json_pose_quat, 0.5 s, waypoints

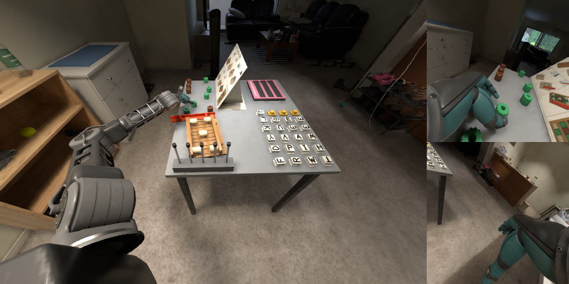R 433 -365 162, 0 0 -100, 100 0 0, 96, tips 15 -12 123, 21 106 124, 4 106 125, -13 107 122. L 425 838 58, 78 9 -62, 12 -99 0, 29, tips 15 -17 124, 15 -77 126, 7 -43 74, -10 -40 66. Base. Head 63 49. Camera 195 70 558, 30 59 -75, 89 -45 0
{"right": {"position": [0.433, -0.365, 0.162], "rotation": [0.000, -0.707, -0.707, 0.000], "gripper": 0.096, "thumb": [0.015, -0.012, 0.123], "index": [0.021, 0.106, 0.124], "middle": [0.004, 0.106, 0.125], "ring": [-0.013, 0.107, 0.122]}, "left": {"position": [0.425, 0.838, 0.058], "rotation": [0.025, -0.899, -0.052, -0.434], "gripper": 0.029, "thumb": [0.015, -0.017, 0.124], "index": [0.015, -0.077, 0.126], "middle": [0.007, -0.043, 0.074], "ring": [-0.010, -0.040, 0.066]}, "base": [0.000, 0.000, 0.000], "head": [1.100, 0.850]}

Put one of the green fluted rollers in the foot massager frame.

{"left": {"position": [0.439, 0.842, 0.027], "rotation": [0.028, -0.897, -0.055, -0.438], "gripper": 0.028, "ring": [-0.010, -0.040, 0.065]}, "head": [1.098, 0.851]}
